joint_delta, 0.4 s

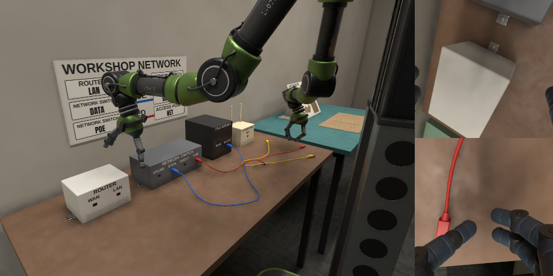R joints 67 0 80 -26 -97 -58, 190 -549 51, 14 -1 -99, 98 -14 14, 15, tips 0 -16 145, 12 16 146, -12 15 146. L joints 0 27 64 0 -111 0, 640 221 175, 34 0 -94, -94 0 -34, 126, tips 0 75 145, 12 -74 147, -12 -74 147. Torso joints 816. Base. Camera 52 784 514, 41 -84 -35, -90 -44 0

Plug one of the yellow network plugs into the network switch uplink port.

R436500511521571401496t500503500i500498501m500497500 B500500500
